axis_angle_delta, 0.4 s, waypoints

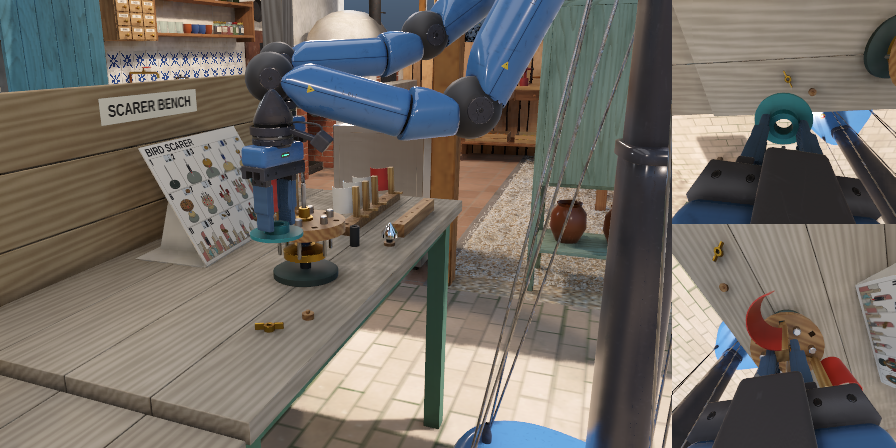R 592 131 222, 0 2 -100, 89 -46 -1, 19. L 531 369 205, 0 0 -100, -42 -91 0, 40. Base. Camera 240 1270 464, 20 -94 -27, -98 -20 -2

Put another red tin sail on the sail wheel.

right position: 0.0 0.0 -0.5; rotation: 0.02 -0.97 -0.23 0.2; gripper: 0.8
left position: -0.1 0.0 0.1; rotation: -0.28 -0.96 0.01 0.1; gripper: 2.9
base: 0.0 0.0 0.0
